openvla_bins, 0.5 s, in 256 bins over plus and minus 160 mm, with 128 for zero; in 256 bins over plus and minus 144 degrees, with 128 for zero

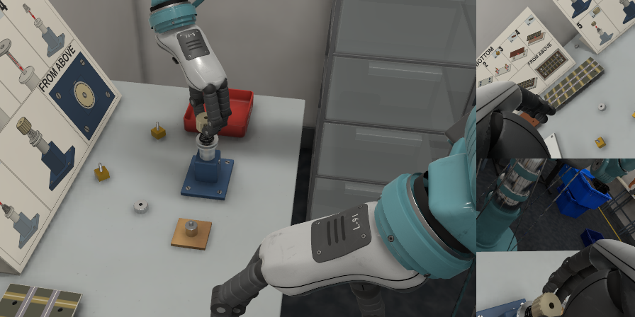R -46 -58 804, -1 74 67, 49 59 -65, 23, tips 15 26 124, 23 64 125, 6 64 125. L 52 130 436, -1 75 66, 100 5 -4, 96, tips 15 12 123, 21 -106 124, 4 -106 125. Base. Camera 614, 1 -75 -66

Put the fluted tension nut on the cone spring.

127 129 129 128 163 159 20 128 128 128 128 128 128 127 127 128 128 128 128 128 128 128 255 128 128 128 128 128 128 128 128 128 128 128 128
